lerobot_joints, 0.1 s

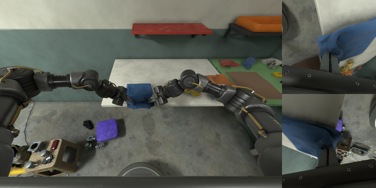R joints 65 31 -72 103 -62 -17 33, 544 -63 852, 23 54 -81, -85 -29 -44, 3. L joints 84 33 -103 107 -39 -12 43, 542 73 853, 24 -54 -81, 86 -27 44, 3. Torso joints 698. Base. Head 0 49. Camera 129 0 1391, 66 0 -75, 0 -100 0
{"right_j1.pos": 65.3, "right_j2.pos": 30.9, "right_j3.pos": -71.6, "right_j4.pos": 103.2, "right_j5.pos": -61.7, "right_j6.pos": -17.5, "right_j7.pos": 33.5, "right_grip.pos": 3, "left_j1.pos": 84.4, "left_j2.pos": 33.2, "left_j3.pos": -103.1, "left_j4.pos": 106.9, "left_j5.pos": -38.9, "left_j6.pos": -11.8, "left_j7.pos": 42.6, "left_grip.pos": 3, "t1.pos": 697.9, "forward.pos": 0.0, "left.pos": 0.0, "turn_left.pos": 0.0, "pan.pos": -0.1, "tilt.pos": 48.6}

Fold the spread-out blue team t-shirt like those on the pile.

{"right_j1.pos": 64.3, "right_j2.pos": 31.8, "right_j3.pos": -71.7, "right_j4.pos": 106.7, "right_j5.pos": -61.0, "right_j6.pos": -20.2, "right_j7.pos": 34.1, "right_grip.pos": 16, "left_j1.pos": 83.7, "left_j2.pos": 33.9, "left_j3.pos": -103.2, "left_j4.pos": 110.0, "left_j5.pos": -38.3, "left_j6.pos": -15.7, "left_j7.pos": 43.0, "left_grip.pos": 17, "t1.pos": 697.9, "forward.pos": -0.1, "left.pos": 0.0, "turn_left.pos": 0.0, "pan.pos": -0.1, "tilt.pos": 48.6}
